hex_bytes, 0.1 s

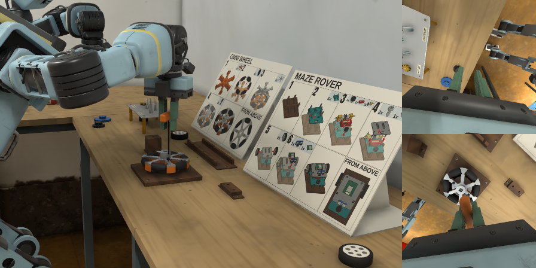R -75 290 1177, 0 100 0, 94 0 -35, 15. L -351 268 1612, 0 100 0, -87 0 -49, 26. Base. Camera 430, 0 26 97, 100 -2 0

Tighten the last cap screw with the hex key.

8017F8822801800829FF8800800800800800800C24800800800
